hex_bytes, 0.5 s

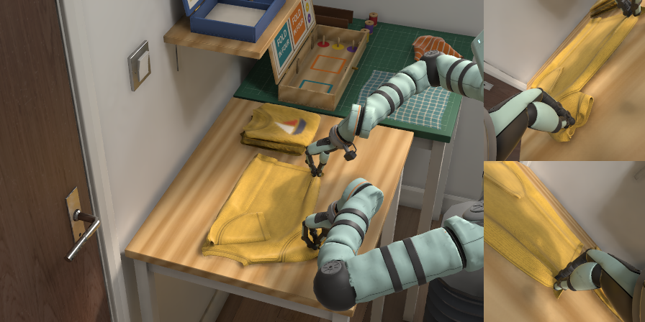R 178 1254 1574, 0 100 0, -94 0 35, 0, tips 13 34 106, 18 43 106, 3 42 105. L 157 1256 1307, 0 100 0, 94 0 -35, 0, tips 11 -42 102, 18 -36 103, 4 -40 104. Base. Camera 1268, -1 61 79, 100 1 0

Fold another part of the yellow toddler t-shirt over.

8048097C58657F57FEFE78008008008008008008008008007FF7ED76E7BC8057FFFFF7FC8038198008008008007FF80C800800800
